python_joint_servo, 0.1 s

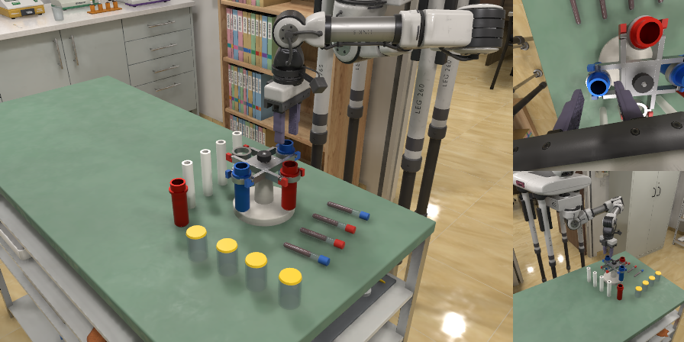R joints -69 105 80 130 72 88 29, 597 12 163, 0 0 -100, 100 0 0, 46. Torso joints 687. Base. Camera 1400 506 608, -71 -51 -50, -58 81 0
arm.servo_j([-1.212, 1.831, 1.390, 2.263, 1.257, 1.538, 0.501])
arm.gripper.move(0.046)
torso.move(0.687)
base.move(0.000, 0.000, 0.000)

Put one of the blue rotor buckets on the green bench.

arm.servo_j([-1.208, 1.810, 1.440, 2.275, 1.305, 1.513, 0.496])
arm.gripper.move(0.026)
